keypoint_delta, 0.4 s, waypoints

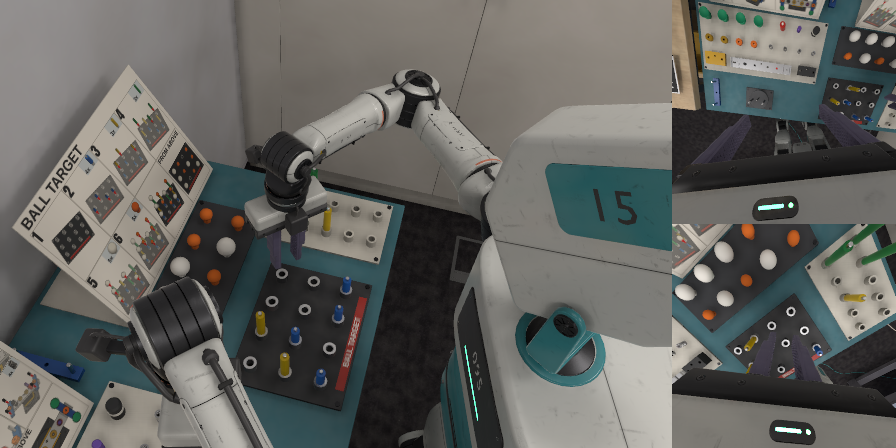R -35 950 642, -1 100 0, 86 1 52, 30. L -105 733 251, 0 100 0, -4 0 100, 128. Camera 1949, 5 80 60, 100 -6 0

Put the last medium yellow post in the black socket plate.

R569513645502500501502499501 L500500500500500500500500500
